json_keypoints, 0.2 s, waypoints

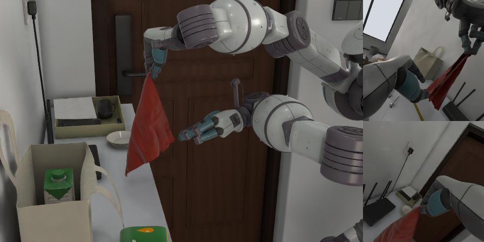R 869 92 1291, 13 -40 -91, 28 -86 42, 0, tips 21 49 154, 25 66 156, 9 56 78. L 780 117 1106, 92 -13 -37, -22 -95 -21, 12, tips 21 -35 154, 23 -81 155, 9 -54 93. Camera 1044 1404 1679, -18 -91 -37, -98 19 1
{"right": {"points": [853.4, 140.4, 1400.1, 866.1, 100.6, 1287.2, 871.8, 83.4, 1295.6], "thumb": [21.1, 49.5, 154.2], "index": [24.8, 66.2, 155.5], "middle": [8.6, 55.7, 78.2]}, "left": {"points": [669.6, 133.1, 1150.7, 776.3, 101.6, 1102.8, 783.5, 132.4, 1109.6], "thumb": [21.1, -35.0, 153.5], "index": [23.0, -81.0, 154.9], "middle": [8.6, -54.3, 93.0]}}

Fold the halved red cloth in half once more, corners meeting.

{"right": {"points": [853.2, 140.4, 1400.2, 865.9, 100.7, 1287.2, 871.6, 83.3, 1295.8], "thumb": [22.7, 69.7, 146.4], "index": [27.9, 45.7, 147.7], "middle": [8.6, 55.1, 78.6]}, "left": {"points": [671.7, 128.9, 1149.7, 778.4, 97.3, 1101.8, 785.6, 128.3, 1108.6], "thumb": [21.1, -34.7, 153.6], "index": [22.9, -80.9, 155.3], "middle": [8.5, -54.3, 93.4]}}
